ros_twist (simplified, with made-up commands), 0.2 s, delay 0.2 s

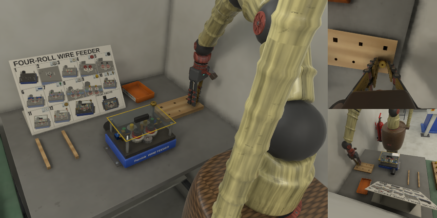R 665 -244 45, 0 0 -100, 32 -95 0, 27. Base. Camera -198 441 726, 71 -42 -57, -46 -88 8

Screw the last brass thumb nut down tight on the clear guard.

twist: {linear: {x: -0.001, y: 0.001, z: 0.020}, angular: {x: 0.00, y: 0.00, z: 0.00}}
gripper: {position: 0.016}
cmd_vel: {linear: {x: 0.000, y: 0.000}, angular: {z: 0.00}}
